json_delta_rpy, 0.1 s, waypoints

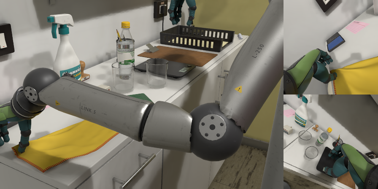R 420 -187 230, -1 0 -100, 99 -16 -1, 39, tips 15 20 124, 21 73 126, 4 74 125, -12 75 121, -27 76 109. L 638 424 24, 17 -1 -99, -98 7 -17, 40, tips 15 -19 124, 21 -74 125, 4 -74 126, -12 -74 121, -27 -77 109. Camera 102 898 424, 36 -85 -39, -92 -40 1

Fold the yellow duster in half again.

{"right": {"position": {"x": 0.0, "y": -0.1, "z": 0.0}, "rotation": {"roll": 0.0, "pitch": 0.6, "yaw": 0.3}, "grip": 0.41, "thumb": {"thumb_x": -0.1, "thumb_y": -0.3, "thumb_z": -0.4}, "middle": {"middle_x": -0.2, "middle_y": -0.4, "middle_z": -0.1}, "ring": {"ring_x": 0.0, "ring_y": 0.1, "ring_z": 0.0}}, "left": {"position": {"x": 15.6, "y": -0.8, "z": 2.0}, "rotation": {"roll": 0.1, "pitch": 0.3, "yaw": 0.1}, "thumb": {"thumb_x": 0.0, "thumb_y": -0.2, "thumb_z": 0.0}, "index": {"index_x": 0.8, "index_y": -0.8, "index_z": 0.1}, "middle": {"middle_x": 0.0, "middle_y": -0.1, "middle_z": 0.0}, "ring": {"ring_x": -0.6, "ring_y": 0.7, "ring_z": 0.6}, "little": {"little_x": 0.2, "little_y": 0.0, "little_z": -0.4}}}
